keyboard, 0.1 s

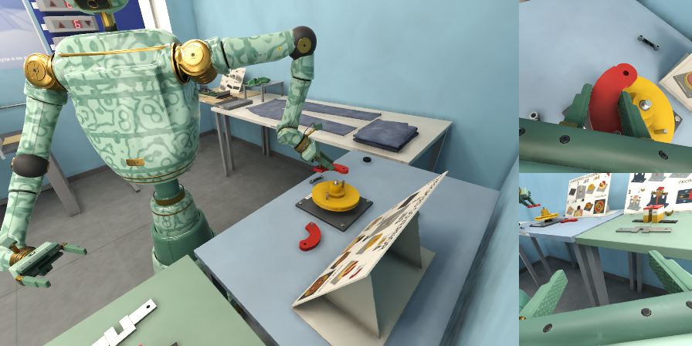R -611 548 472, 98 7 -19, -19 -7 -98, 110. L 241 449 811, 77 62 -12, -16 1 -99, 37. Base. Camera 590, -3 50 87, 100 7 0

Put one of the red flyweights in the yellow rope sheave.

L> x10
